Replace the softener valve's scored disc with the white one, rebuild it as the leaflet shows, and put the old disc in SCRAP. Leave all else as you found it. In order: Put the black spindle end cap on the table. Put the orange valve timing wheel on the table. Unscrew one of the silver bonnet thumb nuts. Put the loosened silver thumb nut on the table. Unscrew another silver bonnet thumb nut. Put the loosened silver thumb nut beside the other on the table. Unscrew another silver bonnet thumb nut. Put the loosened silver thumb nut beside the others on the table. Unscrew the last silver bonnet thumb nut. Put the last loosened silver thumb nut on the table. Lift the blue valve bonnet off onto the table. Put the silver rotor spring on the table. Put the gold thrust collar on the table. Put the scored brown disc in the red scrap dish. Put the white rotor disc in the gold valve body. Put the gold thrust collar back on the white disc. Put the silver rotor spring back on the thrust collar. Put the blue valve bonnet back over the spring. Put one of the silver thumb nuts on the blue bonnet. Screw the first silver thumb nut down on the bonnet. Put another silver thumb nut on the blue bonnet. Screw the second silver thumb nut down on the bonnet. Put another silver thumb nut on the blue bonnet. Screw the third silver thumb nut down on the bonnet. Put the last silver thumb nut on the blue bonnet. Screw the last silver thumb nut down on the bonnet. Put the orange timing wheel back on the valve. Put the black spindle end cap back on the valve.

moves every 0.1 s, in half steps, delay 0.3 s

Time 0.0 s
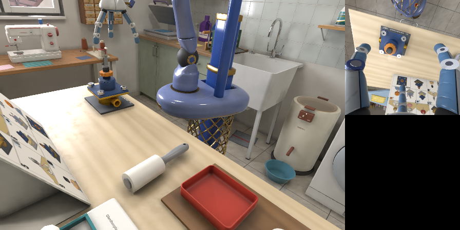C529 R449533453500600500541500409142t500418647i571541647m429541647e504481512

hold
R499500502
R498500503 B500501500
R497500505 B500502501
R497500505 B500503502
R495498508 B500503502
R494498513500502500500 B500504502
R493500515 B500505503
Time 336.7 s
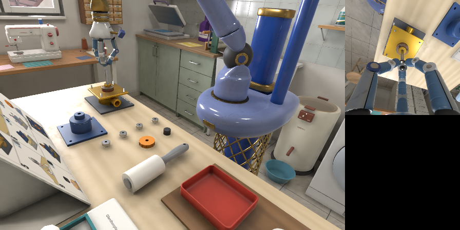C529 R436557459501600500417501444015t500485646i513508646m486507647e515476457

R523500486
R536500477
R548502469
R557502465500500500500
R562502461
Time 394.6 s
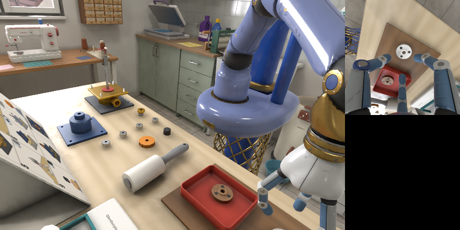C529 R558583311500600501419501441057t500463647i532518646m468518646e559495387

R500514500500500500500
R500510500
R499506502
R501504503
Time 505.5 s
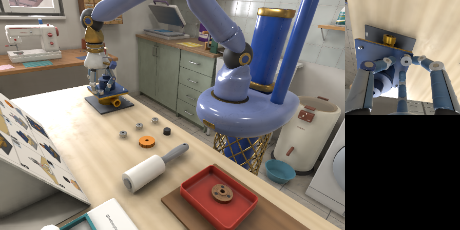C529 R433582445501600500409501459037t500475647i522517647m477513646e506485444

Ri494494498
R494498498i494493498
R488498493
R485500486i495493498
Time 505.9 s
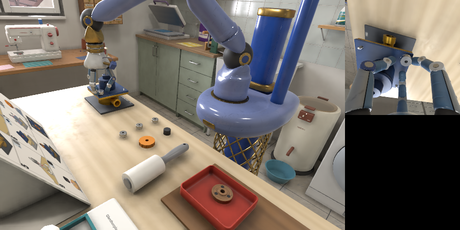C529 R433582445501600500409501459037t500475647i522517647m477513646e506485444

R485500483i498495498
R492500486i503500501
R502500489i505503502
R507500488i505504502
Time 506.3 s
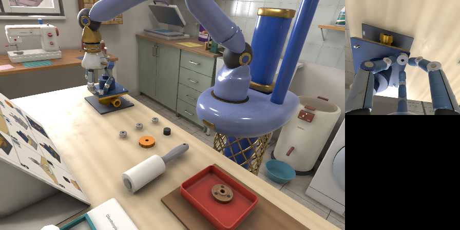C529 R430581443501600500409501459032t500474647i517510645m477513646e504487443

R510500488t500504498
R509500486t500505498
R504500486t500506498
R502500485
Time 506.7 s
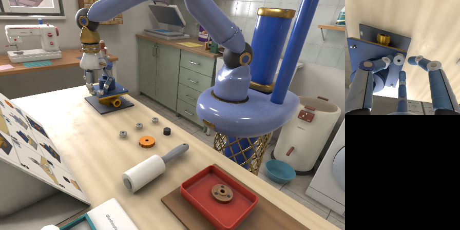C529 R431581442501600500409501459037t500471648i521512646m477513646e505486442

R500500486t500507498
R498498485
R495498485t500508497
R503500488t500509497
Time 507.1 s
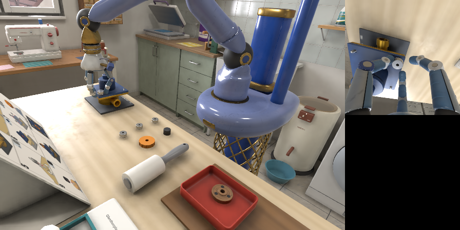C529 R432582439501600500409501459038t500471647i522513646m477513646e506486441

R513500494t500510497
R521500497
R524498499
R517498503t500497501
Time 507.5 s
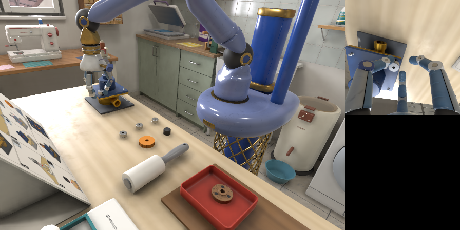C529 R433582437501600500409501459035t500475646i522513646m477513646e507485440

R506498509t500495502
R502500511t500495502
R504500512t500497501m501495500
R506500513m501494500
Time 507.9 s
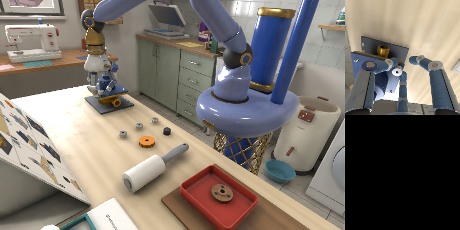C529 R436581437501600500409501459035t500477646i522513646m477517647e509483440

R508500514t500499500
R510500511m502492499
R512500510m502491498
R515500507m503490498
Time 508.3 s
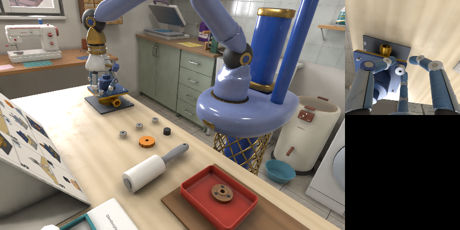C529 R436581439501600500409500459038t500475647i522513646m477519648e510482441

R514500504m504489497
R506500506m506491497
R494500513m507495497
R487500518m504497498
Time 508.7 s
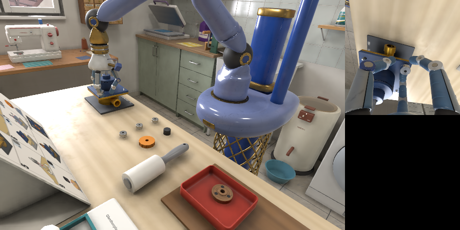C529 R439581441501600500409501459038t500474646i522513646m473513648e511481442

R487500520m500504501
R490500512m498506502
R491500504m497506502
R488500500m498504501
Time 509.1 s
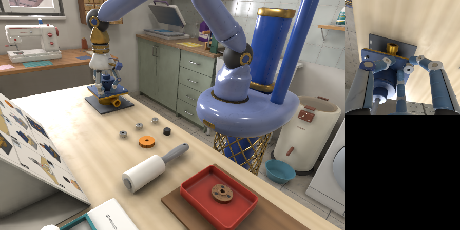C529 R437582444501600500409501459032t500474646i522513647m480506645e509482443

R487500499i495502499
R487500501
R488500504i493503499
R489498507i492503499
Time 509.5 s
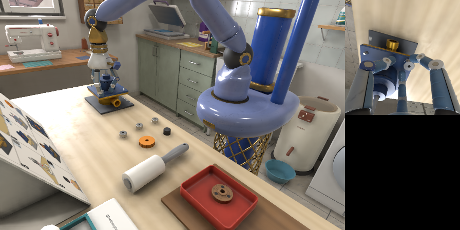C529 R435581445501600500409501459038t500474646i527511647m478513647e508483444

R489500507i491502498
R487500501i491501498
R485500493i491498498
R485500486
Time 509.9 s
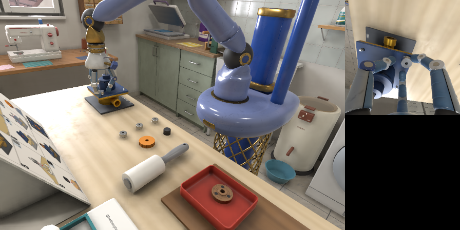C529 R433581445501600500409501459039t500474646i526515648m477513647e507485444

R483500482i501498500
R492500486i504499501
R504500490i505499501
R509500489
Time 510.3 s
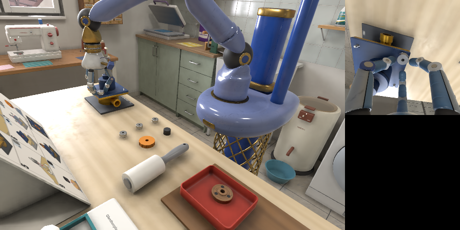C529 R430581443501600500409501459034t500474647i517514646m477513647e504487443

R509500486t500504499
R507500485
R505500484t500505499
R503500483t500506499
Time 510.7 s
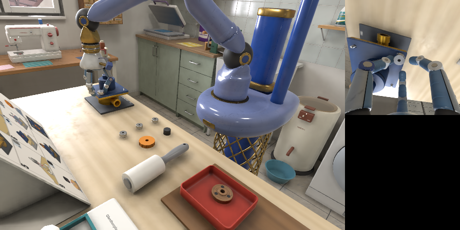C529 R431581442501600500409501459037t500471647i522513647m477513647e505487442

R501500484t500507498
R497500486t500508498
R497500486t500509497
R503500488
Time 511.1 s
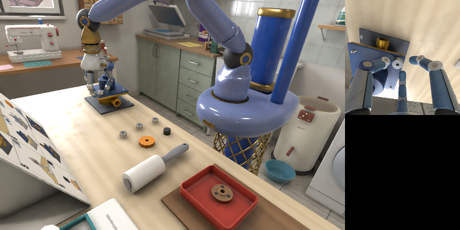C529 R432581439501600500409501459038t500470648i522513647m477513647e506486441

R514500492t500510497
R521498497t500508497
R524498499
R517498503t500497501
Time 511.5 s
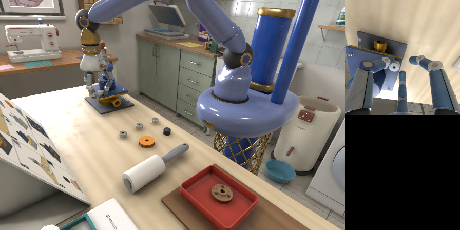C529 R433582437501600500409501459036t500474647i522513647m477513647e507485440

R506500509t500495502
R504500512t500495502m502496499
R504500512t500497501m501494499
R506500513m501494499
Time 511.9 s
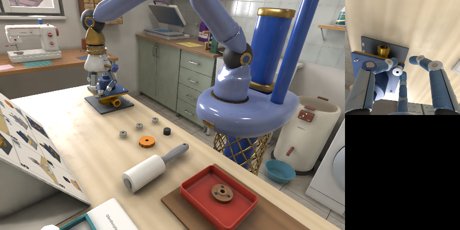C529 R436581437500600500409500459035t500478645i522513647m476517647e509483441

R509500513m501493499
R510500511m502492499
R512500507m502490498
R514500504m503489498
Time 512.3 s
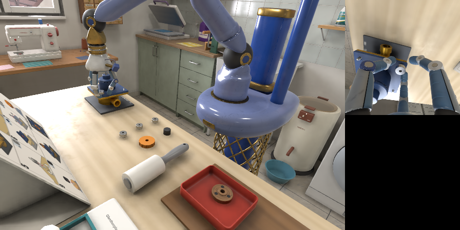C529 R437581439501600500409501459038t500475646i522513647m477519647e510482442

R514500504m505489497
R503500502m507491497
R486500500m507495498
R477500499m505497498
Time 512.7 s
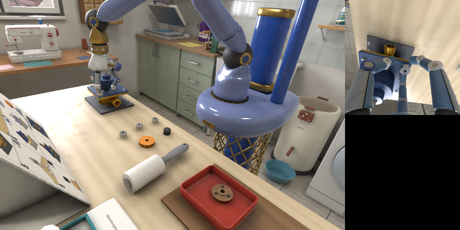C529 R439581441501600500409501459038t500475646i522513647m473512647e511481442

R476500501m505501499
R484500499m504504500
R493500500m502505500
Rm498505501
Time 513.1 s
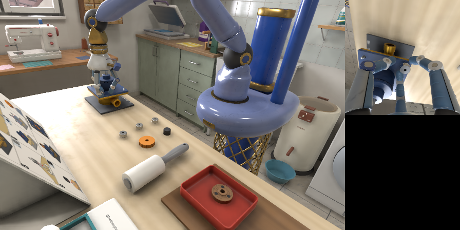C529 R436581442501600500409501459033t500475646i522513647m478504645e508483442

Rm497504501
Rm497503501
hold
Rt500501500i499499500m500500501
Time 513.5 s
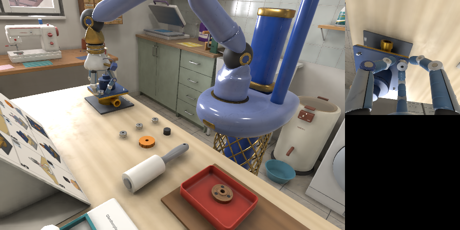C529 R434582442501600500409501459033t500474647i522513647m480510645e508484442

Rt500505500i496497500m503499501
Rm504498500
Rt500505500i495498500m505498500
Rt500505500i495498500m505497500
Rt500505500i495498500m505498500
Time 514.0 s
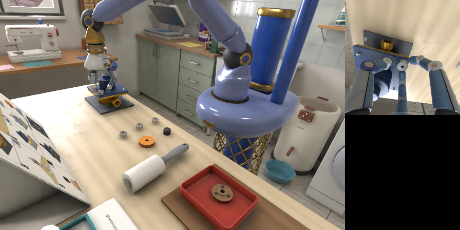C529 R434582442501600500409501459031t500477647i520511647m479512647e508484442

Rt500503500i495497500m505497500
Rt500504498i495497497m506497497
Rt500510495i488493493m513493493
Rt500515492i481489488m519489488
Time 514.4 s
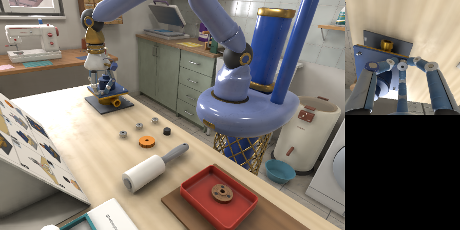C529 R434581442501600500409501459021t500482647i516509648m484509648e508484442

hold
R500498500500508500500
R500498500500516500500
R500498500500522500500
R500498500500522500500i481491489
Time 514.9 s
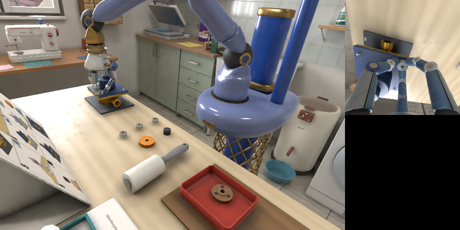C529 R434582442501600500409501459018t500483646i515508646m485509646e508484442

R498498499500522500500
R500498500500522500500
R500498500500522500500
R500498500500522500500
